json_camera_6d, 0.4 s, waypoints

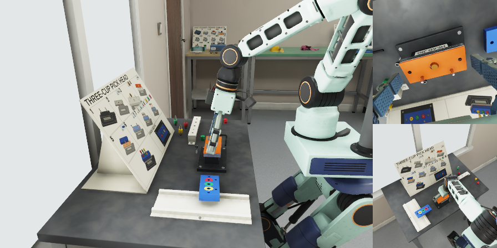R 83 59 902, -19 90 39, -14 37 -92, 134. Camera 1314, -2 -93 -38
{"arm": {"position": [0.083, 0.059, 0.902], "rotation": [0.971, 0.232, -0.058, -0.144, 0.369, -0.918], "gripper": 0.134}}

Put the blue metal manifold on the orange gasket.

{"arm": {"position": [0.080, 0.036, 0.883], "rotation": [0.972, 0.228, -0.055, -0.137, 0.362, -0.922], "gripper": 0.123}}
